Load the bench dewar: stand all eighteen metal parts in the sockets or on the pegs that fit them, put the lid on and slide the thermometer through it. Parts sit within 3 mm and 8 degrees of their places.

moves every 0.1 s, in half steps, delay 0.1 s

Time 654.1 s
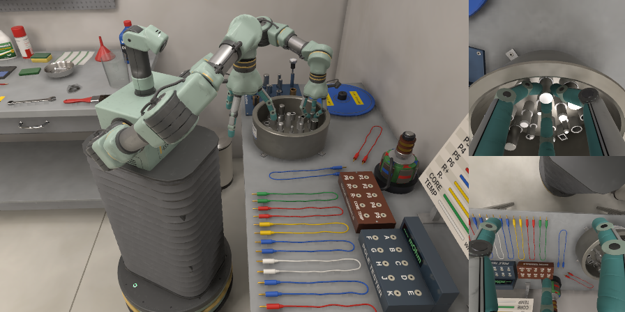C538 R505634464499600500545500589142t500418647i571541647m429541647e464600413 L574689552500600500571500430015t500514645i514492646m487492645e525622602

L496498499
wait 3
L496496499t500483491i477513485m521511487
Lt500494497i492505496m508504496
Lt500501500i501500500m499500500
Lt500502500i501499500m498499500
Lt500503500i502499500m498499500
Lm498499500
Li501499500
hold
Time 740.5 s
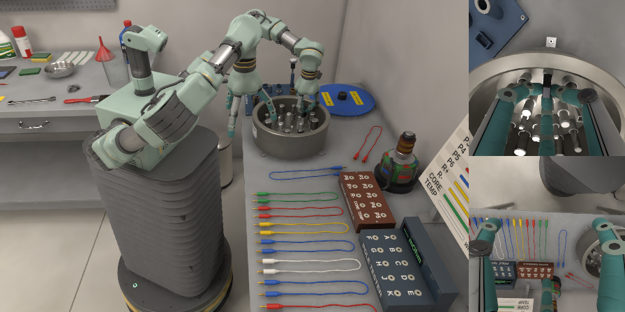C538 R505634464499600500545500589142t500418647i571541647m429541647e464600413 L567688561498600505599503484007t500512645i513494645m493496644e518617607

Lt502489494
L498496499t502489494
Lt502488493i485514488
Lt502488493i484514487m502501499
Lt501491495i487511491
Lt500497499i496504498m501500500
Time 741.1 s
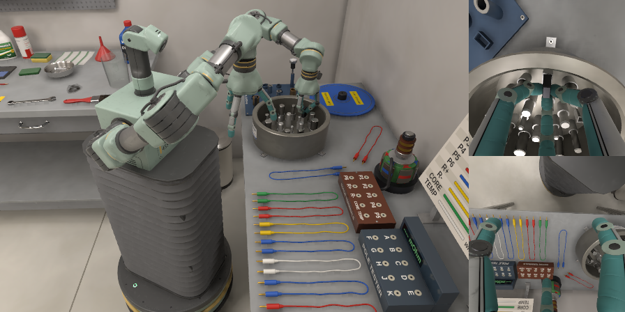C538 R505634464499600500545500589142t500418647i571541647m429541647e464600413 L567688561498600505599503484007t500512645i512494644m493496644e518617607

Lt500501500i501500500m499500500
Lt500502500i502499500m498499500
Lt500502500
Lm498499500
hold
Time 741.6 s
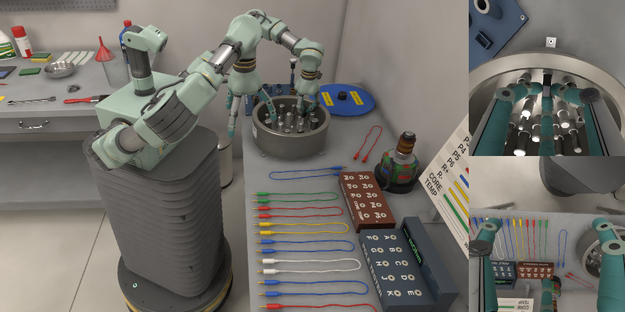C538 R505634464499600500545500589142t500418647i571541647m429541647e464600413 L567688561498600505599503484013t500515645i515493645m491495644e518617607

hold
hold
L496488499
L496476499
L496458500
L492442504
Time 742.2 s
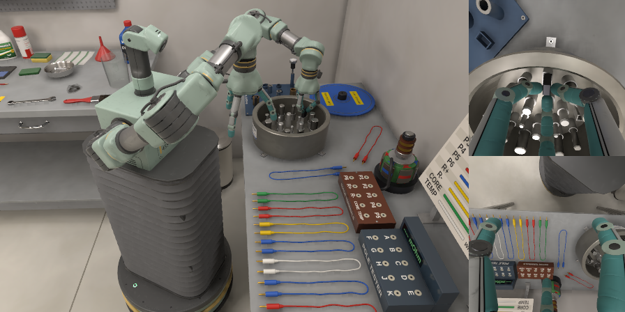C538 R505634464499600500545500589142t500418647i571541647m429541647e464600413 L567687561498600505599503484013t500516645i515493645m490495644e518616606

L477432515500502500500m497498501e477480511
L459430530500504500500t500505501i503498501m493495502
L434444552498508499500i503497501m492495502
L415462569498514499500t500505501i503497501
L401480578497520501500i502498501
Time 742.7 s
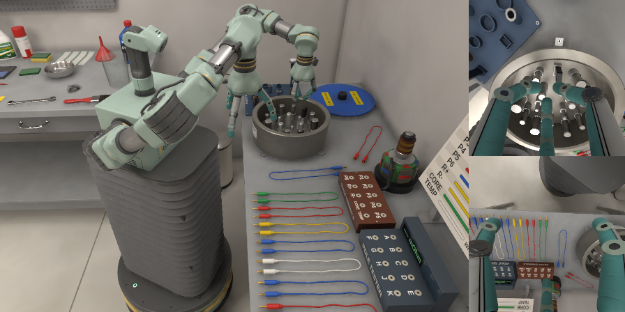C538 R505634464499600500545500589142t500418647i571541647m429541647e464600413 L561675566499600504598502481023t500520646i517491646m483490646e512613611

L396490579497524501500e425568594
L405494572497524501500
L417496563498522499500
L426496556500522500500
L427498554500520500500e423510542
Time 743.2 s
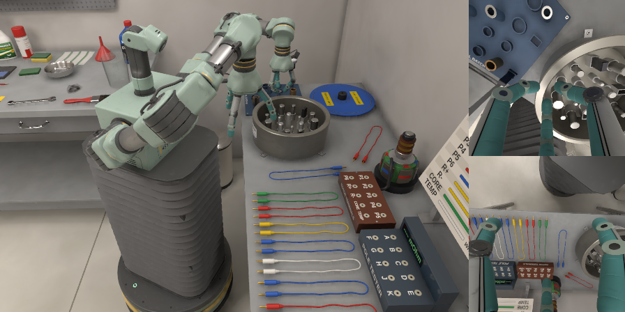C538 R505634464499600500545500589142t500418647i571541647m429541647e464600413 L543673581500600502594500467027t500522647i518489646m482489647e496625629

L425500558499520502500e402476534
L419504564499518502500e381458529
L414512571497518501500
L417528570498516499500
L429550559498512499500
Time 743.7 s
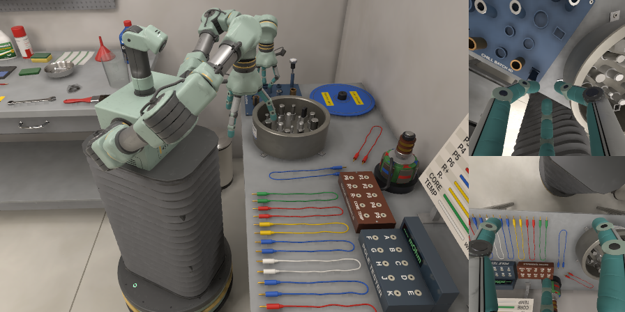C538 R505634464499600500545500589142t500418647i571541647m429541647e464600413 L528674593500600501589500455027t500522647i518489646m482489647e476623636

L449568541
L470576523
L486572510
L495562502
L498548499
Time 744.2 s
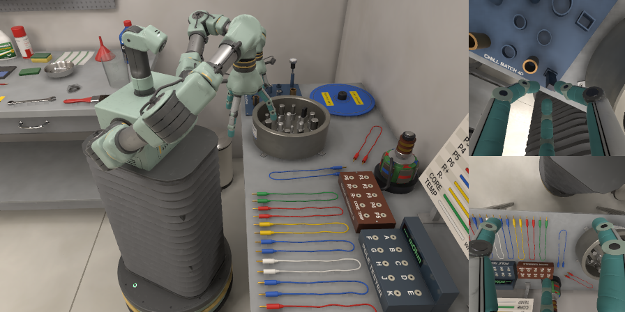C538 R505634464499600500545500589142t500418647i571541647m429541647e464600413 L520688600500600500587500451027t500522647i518489646m482489647e462626640

L499534497
L499522497500500500500
hold
L498504499
hold
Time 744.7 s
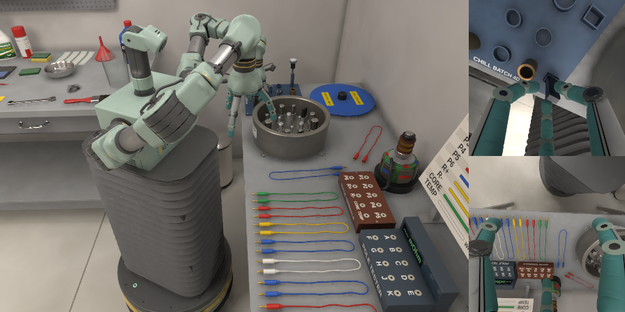C538 R505634464499600500545500589142t500418647i571541647m429541647e464600413 L520694600500600500587500451027t500522647i518489646m482489647e463629640

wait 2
L498496499
L500496500t500496500i497502500m504502500
Lt500495500i496502500
L501498498t500495500i496502500m504502500
Lt500495500i496502500m504503500
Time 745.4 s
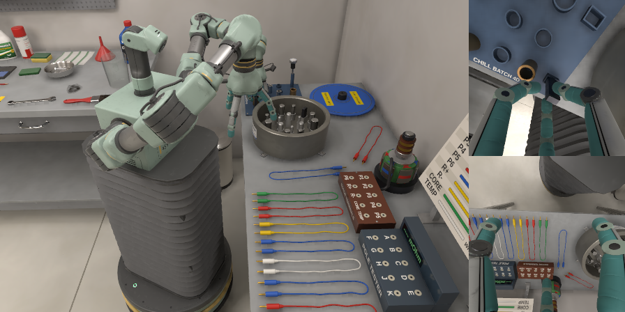C538 R505634464499600500545500589142t500418647i571541647m429541647e464600413 L520695600500600500587500451020t500518647i516491646m485491647e463629640

Lt500498500i498501500m502501500
Lt500496499i495503498m505503498
Lt500492496i490506494m511506494
Lt500487493i485509491m516510490
hold
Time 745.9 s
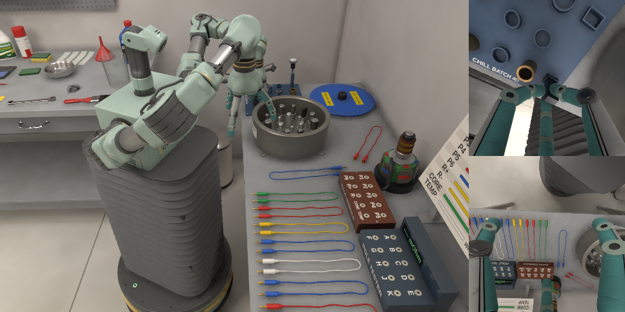C538 R505634464499600500545500589142t500418647i571541647m429541647e464600413 L520695599500600500587500451008t500513646i508496643m489492646e464629640

Lt500490495i493504496m511509493
Lt500492497i497502499m508508495
Lm508509495
Lt500492496i496502498
Lm507509495
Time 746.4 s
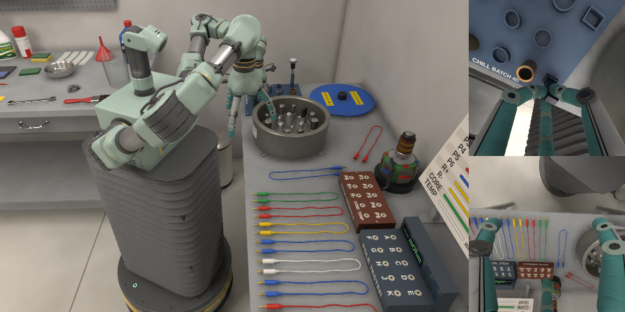C538 R505634464499600500545500589142t500418647i571541647m429541647e464600413 L520695599500600500587500451007t500513646i507496644m490492646e464629640

Lt500493496i497502498m506509495
L497492501t500494497i498501499m505508496
L497486501m505508496
L497476501t500493497i497501499m506509496
L498466499
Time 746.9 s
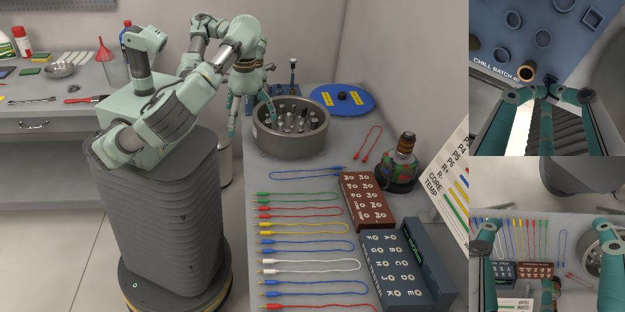C538 R505634464499600500545500589142t500418647i571541647m429541647e464600413 L520694600500600500587500451008t500513646i507496644m489493646e463629640

L499454497
L499440497t500492496e501486496
L497428497i497502498m507509495
L497414497
L498406493i497503498m508510494
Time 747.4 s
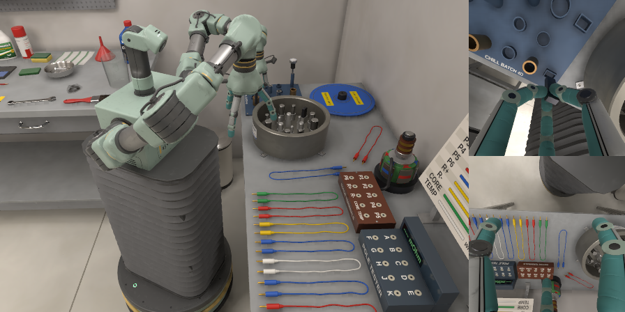C538 R505634464499600500545500589142t500418647i571541647m429541647e464600413 L521686600500600500587500451007t500513646i507496644m488493646e463626640

L500398487
L510404474500498500500i497502498
L522414457500494500500
L537436439500488500500
L549458426500482500500e595486473
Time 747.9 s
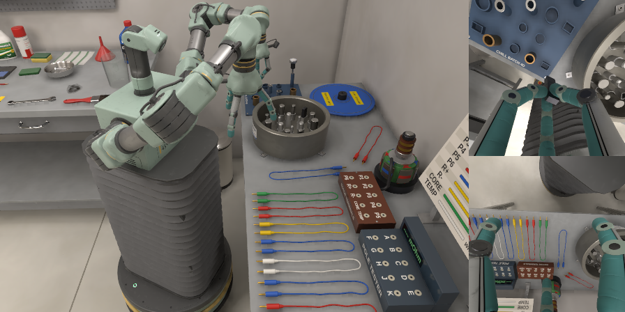C538 R505634464500600500545500589142t500418647i571541647m429541647e464600413 L523666595500600501588500452007t500514646i506496643m489494646e465617636

L553478419498474499500
L555490416498470499500t500491495
L553496413498466499500
L554496411498462499500
L554496411498460499500t500490495i496503497m509511493
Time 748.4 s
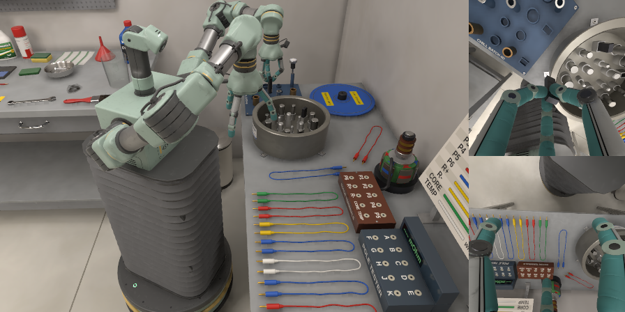C538 R505634464499600500545500589142t500418647i571541647m429541647e464600413 L534662579500600501595500469007t500513646i506496643m488494646e484614630

L555496414498458499500t500489494m510512492
L557498414498458499500t500488494i495504497
L557498414499458497500i495504497m511512492
L556500412499460497500
L554498411499460497500
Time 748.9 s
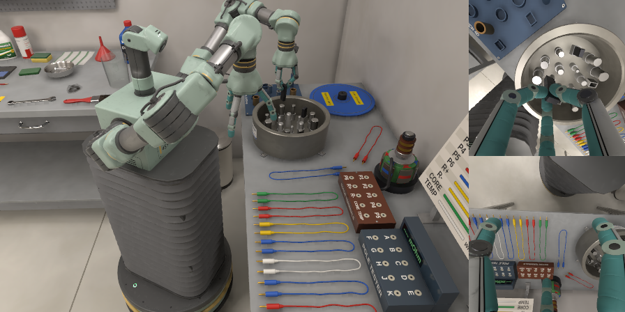C538 R505634464499600500545500589142t500418647i571541647m429541647e464600413 L546663562499600501600501497006t500513646i506497643m489494646e499607617

L554498411499464497500m511513492
L555494409499466497500
L554494411499470497500e559480409
L554496411498476499500
L551504419498484499500t499489495i497503498
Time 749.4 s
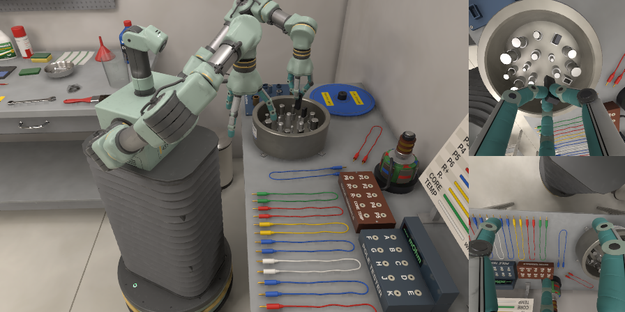C538 R505634464499600500545500589142t500418647i571541647m429541647e464600413 L556663546500600501598500520006t500513646i506497643m488494646e510600600

L547516426
L537532439
L525546456t499489495m509512493
L513552475t499490495i498502499m509511493
L507552488t499490495i499501499m508510493
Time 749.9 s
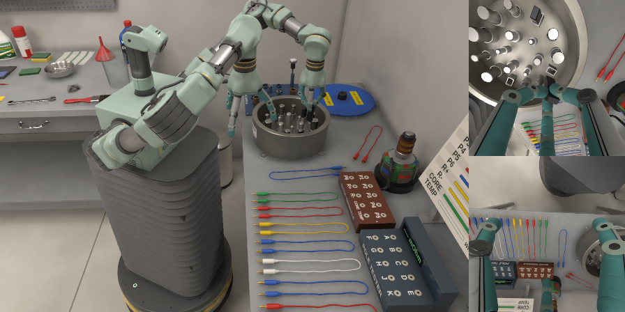C538 R505634464499600500546500589142t500418647i571541647m429541647e464600413 L566668532500600500596500526007t500514646i506497643m488495646e520600586

L501546496t499491495m508510494
L498540499i500501499m508509494
L497530501t499490495i499502499
L496522499t499488494i497503498m510511492
L496512499t499486493i495504497m512513491
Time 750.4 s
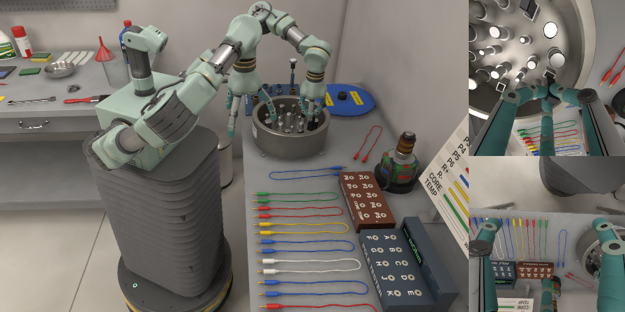C538 R505634464499600500545500589142t500418647i571541647m429541647e464600413 L567677531500600500596500526007t500514646i507497643m488494646e523604585

Lt499486493
Lt499487494
Lt499488494
Lt499489494i497503498m511512492
hold
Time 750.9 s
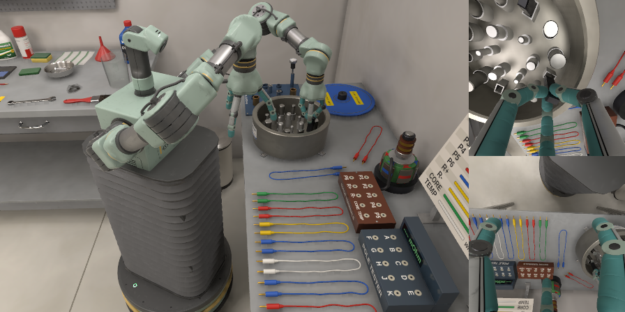C538 R505634464499600500545500589142t500418647i571541647m429541647e464600413 L567679531500600500596500526006t500513646i506497643m489494646e524605585

L497496501t499489495i498502499m509512493
L495500502498500495500
L494502504496500492500t499489495m510512492e501514520
L494506504493502489500t499489495i498501499m509511493
L494508504493502491500t499490495i499501500m509510494
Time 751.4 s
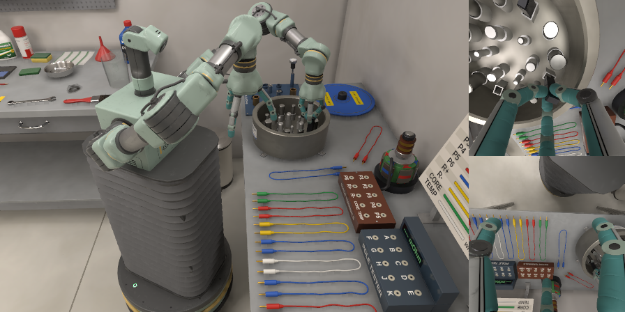C538 R505634464499600500546500589142t500418647i571541647m429541647e464600413 L567679531502600499596498526007t500513646i507497643m488494646e523605587

L495508502494502493500t499491495i500501500m508510494
L494508500t499491496i500501500m508509495
L494506498499502497500t499492496m507509495
L496506499t499492496m507508495
L497508501t499493496i501500500
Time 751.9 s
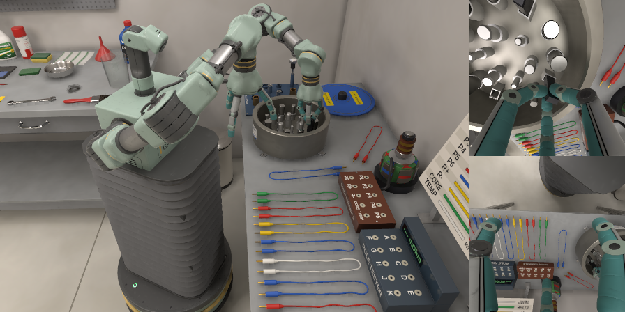C538 R505634464499600500545500589142t500418647i571541647m429541647e464600413 L566682532506600496597495525007t500513646i507497644m488494646e523608591

L497510503t499493496
L497512503t499493497
L496514500t499490495i494502496m510509493
L496516499t499488494i492503495m512510492
L496516499t499489494i495502497m510511492
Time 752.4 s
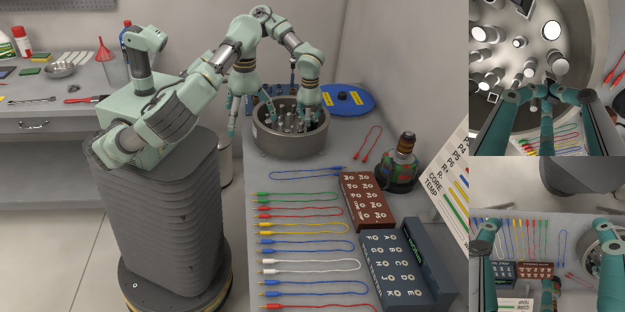C538 R505634464499600500545500589142t500418647i571541647m429541647e464600413 L566685532506600495597495525007t500513646i507497643m489494646e524609591

L498516499t499488494i495502497m511512492
L498512499t499488494i495503497
L498510499t499488493i494504496m512512491
L496506499t499488493
hold
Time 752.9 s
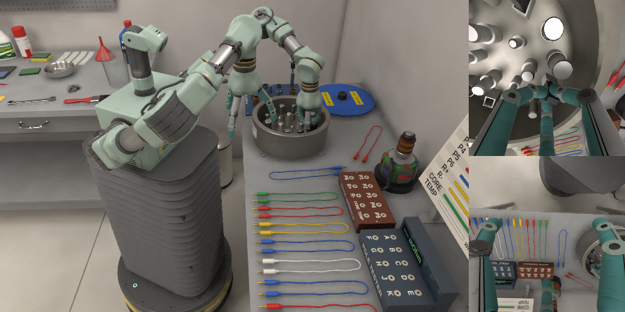C538 R505634464499600500545500589142t500418647i571541647m429541647e464600413 L567688532506600496597495525006t500513646i506497643m489494646e525610591

L496500500t499487494
L497498501t499487494
Lt499487494m513513491
Lt499488494m512512492
hold
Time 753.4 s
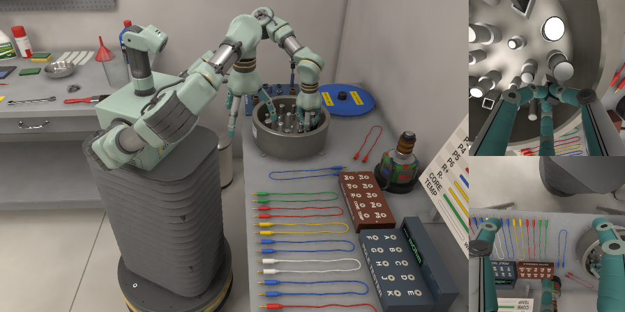C538 R505634464499600500545500589142t500418647i571541647m429541647e464600413 L566689532506600495597495525006t500513646i506497643m489494646e525611591

Lt499489494i496503497m511512492
Lt499490495i497503498m510511493
Lt500495498i498501499m505506497
Lt500499500i499500500m501500500
Lt500501500i501499500m499499500
Lt500502500i502499500m498499500
Lt500503499i503498500m498499499
hold
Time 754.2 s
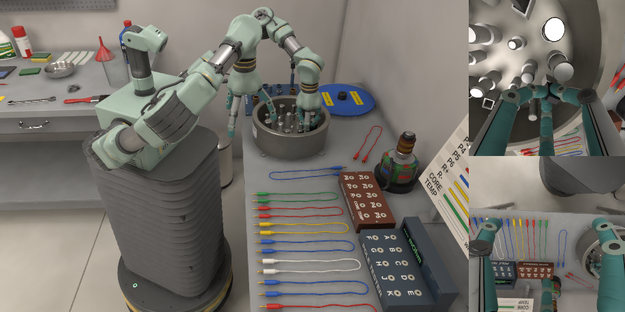C538 R505634464499600500545500589142t500418647i571541647m429541647e464600413 L567689532506600496597495525010t500515647i507497643m487492647e525611591

hold
Li501500500
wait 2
L496488500
L496478500
L494460500
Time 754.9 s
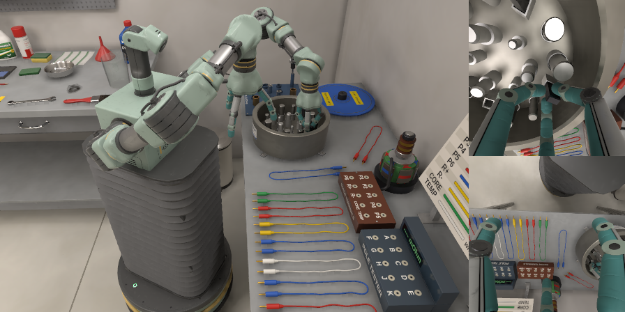C538 R505634464499600500545500589142t500418647i571541647m429541647e464600413 L566689532506600496597495525015t500517646i510495643m485491646e525611591

L492444504
L487432517
L479428535i503498501m499500500
L463440561500498500500t500501501i504497503
L446458582500496500500i504497503m499500501
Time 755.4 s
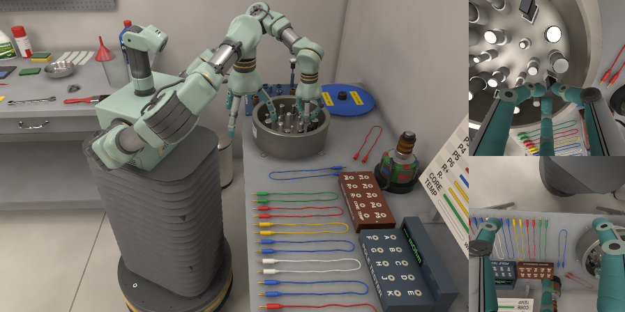C538 R505634464499600500545500589142t500418647i571541647m429541647e464600413 L565679534507600495597495525015t500517646i511495643m485491646e521606593

L436478598501494503500i503497502e444522594
L433490605501492503500t500505500i506496501m496498501
L433496605503490503500t500511500i511494501m491495500
L433496605503490503500
L433496605505490504500i506496500
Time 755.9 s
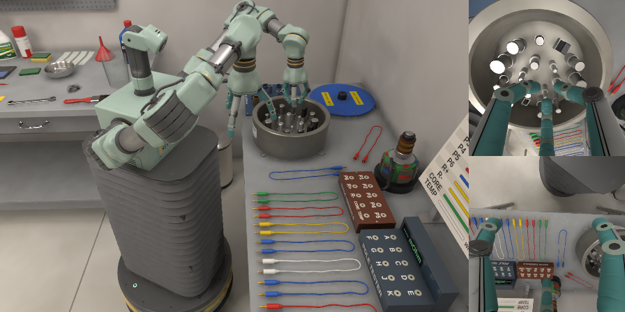C538 R505634464499600500545500589142t500418647i571541647m429541647e464600413 L554674553506600495596496529029t500523647i519489647m481489647e508610612

L435496608505488504500m497498500
L437498607505488504500
L439500603504488506500
L439500601504488506500e415522552
L439500601504488506500
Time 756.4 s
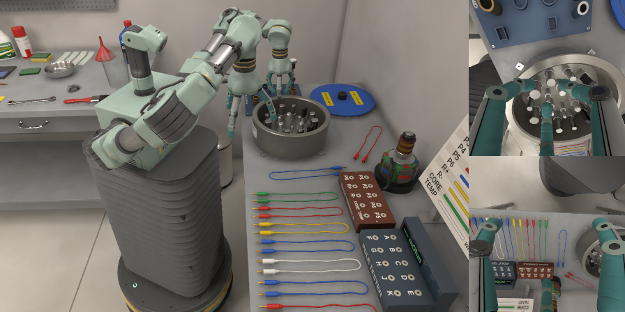C538 R505634464499600500545500589142t500418647i571541647m429541647e464600413 L543673572505600497593497535042t500529647i525485647m475486647e494622629

L438496605505488504500
L436494609505488504500
L436500611503490503500
L437512607503490503500
L444536594
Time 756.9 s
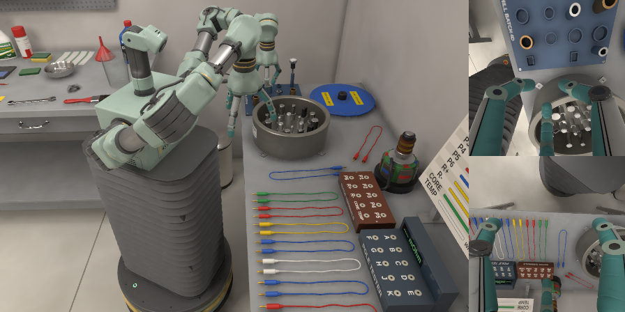C538 R505634464499600500545500589142t500418647i571541647m429541647e464600413 L530674594502600499590499543042t500529647i525485647m475485647e472620636

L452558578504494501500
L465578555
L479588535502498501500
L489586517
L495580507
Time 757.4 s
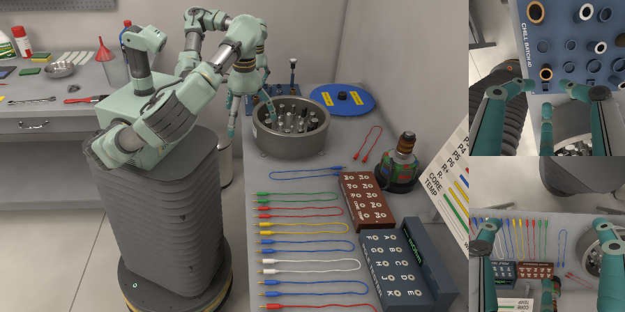C538 R505634464499600500545500589142t500418647i571541647m429541647e464600413 L521685609500600500589500546042t500529647i525485647m475485647e457622639

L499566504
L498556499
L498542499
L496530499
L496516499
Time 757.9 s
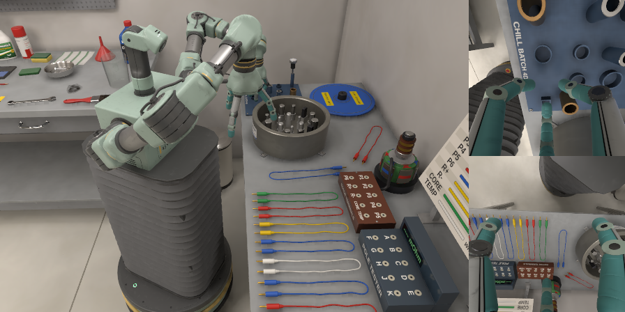C538 R505634464499600500545500589142t500418647i571541647m429541647e464600413 L521699610500600500589500546042t500529647i525485647m475485647e459627640

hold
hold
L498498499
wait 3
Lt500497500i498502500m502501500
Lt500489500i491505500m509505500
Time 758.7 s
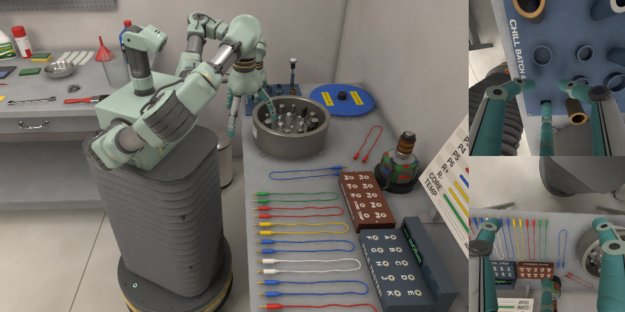C538 R505634464499600500545500589142t500418647i571541647m429541647e464600413 L521702610500600500589500546042t500529647i525485647m475485647e459628641

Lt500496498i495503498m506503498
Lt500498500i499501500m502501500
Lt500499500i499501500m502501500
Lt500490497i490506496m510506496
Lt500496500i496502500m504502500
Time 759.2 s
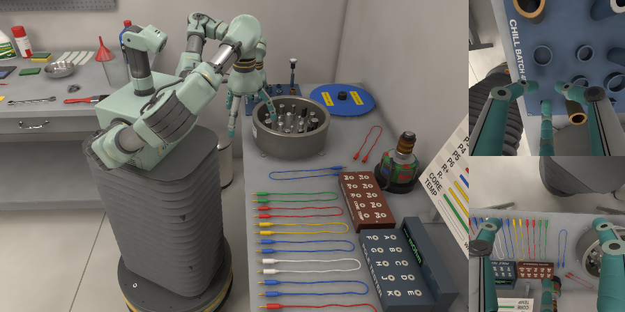C538 R505634464499600500545500589142t500418647i571541647m429541647e464600413 L521702610500600500589500546030t500523646i520489646m480488646e459628641

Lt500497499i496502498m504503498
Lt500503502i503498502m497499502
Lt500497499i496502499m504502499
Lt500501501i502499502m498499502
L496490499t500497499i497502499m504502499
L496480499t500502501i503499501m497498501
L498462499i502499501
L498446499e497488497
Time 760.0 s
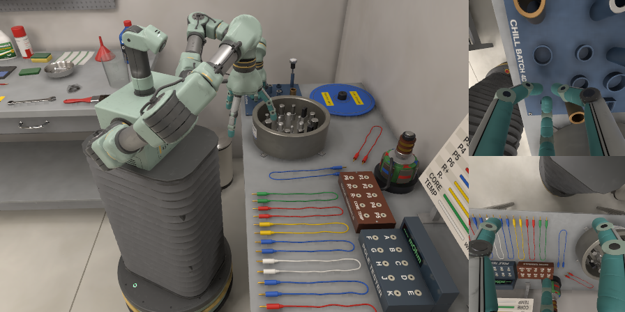C538 R505634464499600500545500589142t500418647i571541647m429541647e464600413 L521701610500600500589500546016t500516645i514492645m487493645e459628640

L498428499
L496412499
L500398496
L503388486
L514392467
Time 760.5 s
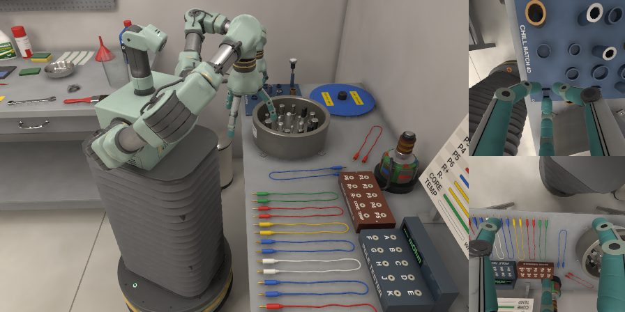C538 R505634464499600500545500589142t500418647i571541647m429541647e464600413 L521689610500600500589499546021t500518646i516491646m484491646e457623639

L527406444500498500500
L542432420e585484484
L550460404500496500500
L556480395498496499500
L558492394498494499500
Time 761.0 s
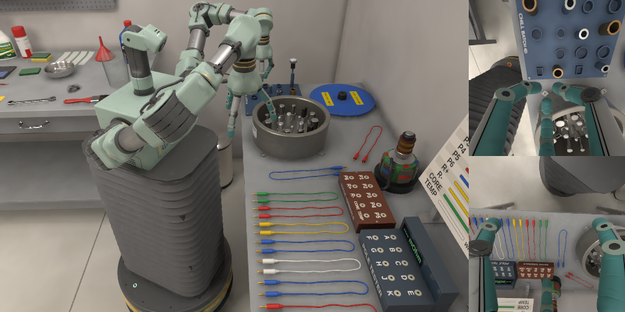C538 R505634464499600500546500589142t500418647i571541647m429541647e464600413 L527670599500600501588499547021t500518646i516491646m484491646e467616635

L558496394498494499500
L558496394498494499500
L559498392498494499500
L559498392498494499500
L559500392
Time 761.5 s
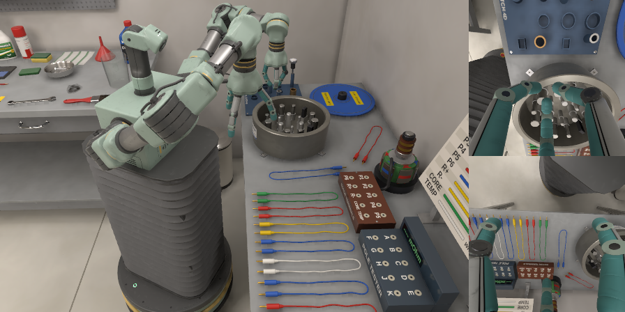C538 R505634464499600500545500589142t500418647i571541647m429541647e464600413 L540670579500600501586500551021t500518646i516491646m484491646e490616628

L558498389498496499500
L560498390
L561498392
L556500399499498497500
L552504406
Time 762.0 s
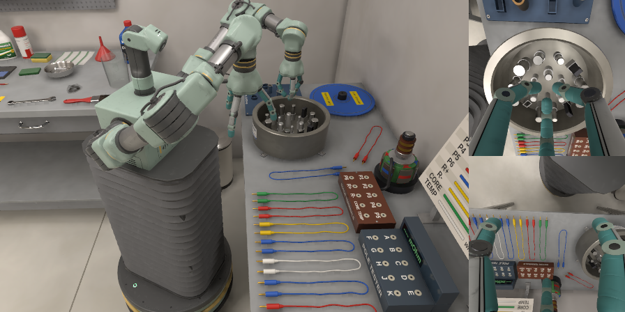C538 R505634464499600500545500589142t500418647i571541647m429541647e464600413 L552670557499600501585500553021t500518646i516491646m484491646e507606611

L542514422
L534524436
L522534457
L512540473
L505536487
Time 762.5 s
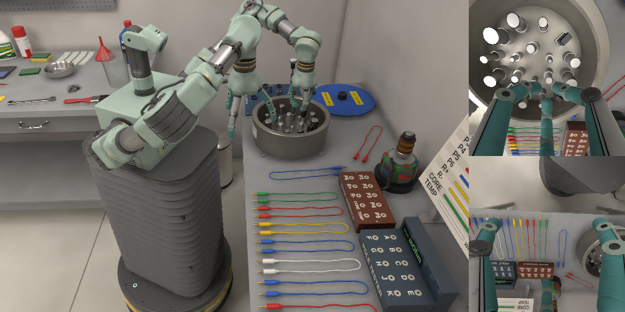C538 R505634464499600500545500589142t500418647i571541647m429541647e464600413 L561674542500600501584500554021t500518646i516491646m484491646e517603596

L500528494
L499516497
hold
hold
hold
